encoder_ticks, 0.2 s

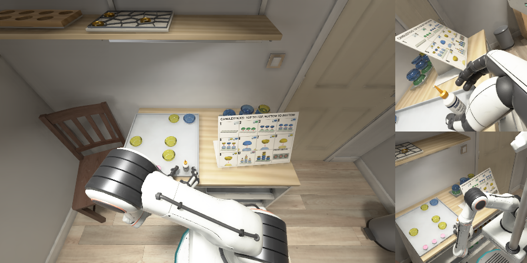R joints -75 53 118 -82 94 -139, 386 224 64, 92 -17 -36, -18 -98 0, 66, tips 22 23 177, 34 110 178, 9 110 178, -14 57 94, -30 55 85. Torso joints 586. Base. Head 0 50. Camera 17 159 828, 64 0 -77, 0 -100 0
1194,2651,3386,1112,3122,464,66,22,23,177,34,110,178,9,110,178,-14,57,94,-30,55,85,586,0,0,2048,2047,2622

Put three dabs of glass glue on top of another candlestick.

1211,2662,3379,1096,3114,469,65,22,23,177,34,110,178,9,110,178,-15,57,94,-30,55,85,586,0,0,2048,2047,2622
